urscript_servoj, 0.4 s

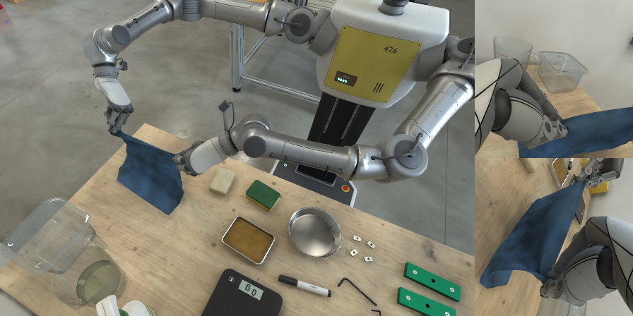R joints 32 93 -27 85 124 -57 -96, 625 -619 171, 56 -19 -81, 21 97 -8, 0, tips 17 43 135, 18 54 135, 7 48 68, -11 47 60. L joints 81 2 -57 64 -138 42 -89, 627 -385 170, -5 -77 -64, -99 13 -8, 0, tips 17 -44 135, 18 -57 136, 7 -49 67, -11 -47 60. Torso joints 737. Camera 948 -49 759, -54 -26 -80, -44 90 1
servoj([0.5526, 1.6256, -0.4629, 1.4864, 2.1584, -0.9975, -1.6819]) # right
rq_move(255) # right
set_thumb([0.017, 0.043, 0.135]) # right
set_index([0.018, 0.054, 0.135]) # right
set_middle([0.007, 0.048, 0.068]) # right
set_ring([-0.011, 0.047, 0.060]) # right
servoj([1.4091, 0.0322, -0.9989, 1.1113, -2.4139, 0.7345, -1.5511]) # left
rq_move(255) # left
set_thumb([0.017, -0.044, 0.135]) # left
set_index([0.018, -0.057, 0.136]) # left
set_middle([0.007, -0.049, 0.067]) # left
set_ring([-0.011, -0.047, 0.060]) # left
set_torso([0.737])

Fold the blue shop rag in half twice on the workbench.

servoj([0.3811, 1.7383, -0.4592, 1.6089, 2.2393, -0.9173, -1.7018]) # right
set_thumb([0.022, 0.081, 0.117]) # right
set_index([0.025, 0.020, 0.116]) # right
set_ring([-0.011, 0.046, 0.061]) # right
servoj([1.3599, 0.0251, -1.0313, 1.2100, -2.3808, 0.8368, -1.4751]) # left
set_thumb([0.022, -0.081, 0.116]) # left
set_index([0.025, -0.021, 0.116]) # left
set_middle([0.007, -0.048, 0.068]) # left
